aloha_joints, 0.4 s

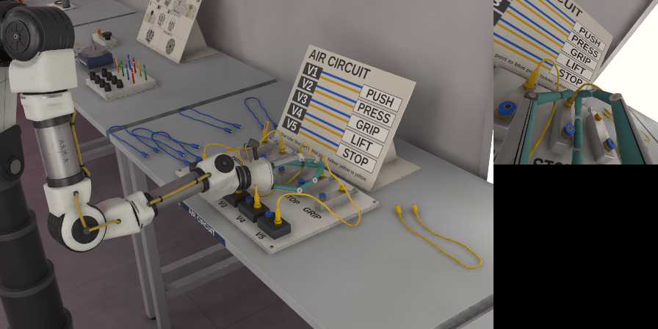R joints -15 7 31 104 143 18 -42, 495 -590 68, 74 -66 -14, -66 -75 5, 5, tips 0 -11 198, 7 5 198, -1 7 196. Torso joints 520. Base. Camera -910 -1111 902, 78 40 -48, 43 -90 -7
[-0.268, 0.114, 0.535, 1.815, 2.499, 0.320, -0.741, 0.03, 0.000, -0.011, 0.198, 0.007, 0.005, 0.198, -0.001, 0.007, 0.196, 0.520, 0.000, 0.000, 0.000]

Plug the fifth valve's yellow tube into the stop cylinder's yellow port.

[-0.276, 0.123, 0.526, 1.837, 2.512, 0.350, -0.748, 0.19, 0.000, 0.016, 0.186, -0.024, -0.013, 0.181, 0.023, -0.013, 0.181, 0.520, 0.000, 0.000, 0.000]
